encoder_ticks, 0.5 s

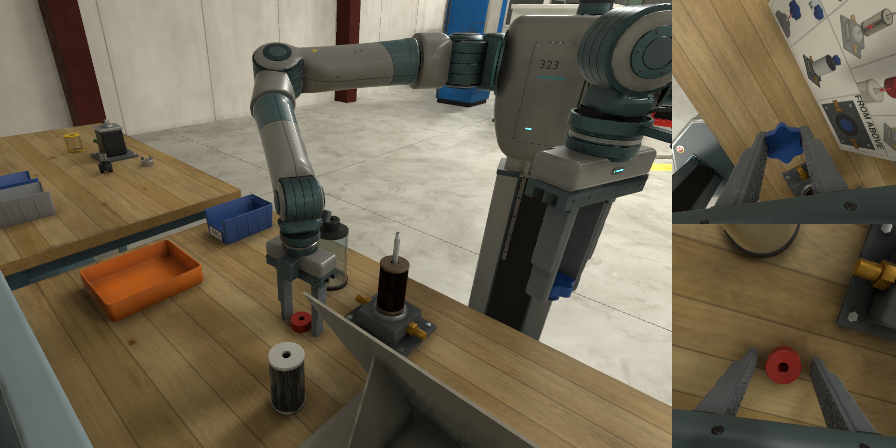R joints 88 54 -117 97 -96 62 -125, 582 -386 14, 0 0 -100, 17 98 0, 66. L joints 106 13 -105 87 -73 80 122, 626 -4 260, 0 0 -100, 79 -62 0, 40. Torso joints 706. Base. Camera 1091 -75 536, -80 -38 -46, -44 90 2
3051,2662,716,3154,961,2751,626,66,3258,2191,849,3034,1216,2953,3441,40,706,0,0,2048

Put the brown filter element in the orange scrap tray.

3138,2689,737,3228,1001,2838,649,78,3258,2191,847,3036,1215,2949,3441,31,708,0,0,2048
